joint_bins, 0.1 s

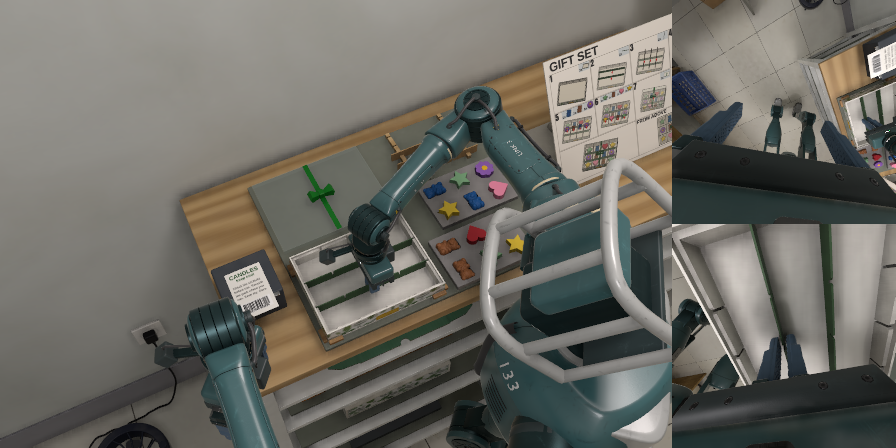R joints 88 56 -102 117 -97 79 22, 393 -227 898, 0 0 -100, 64 -77 0, 10. L joints 116 32 -89 83 -69 107 -126, 477 158 1189, 0 0 -100, 0 -100 0, 110. Torso joints 405. Base. Camera 186 483 2147, 21 -55 -81, -96 -26 -7

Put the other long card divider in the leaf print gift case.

128 128 128 128 128 128 128 31 128 128 128 128 128 128 128 255 128 128 128 128
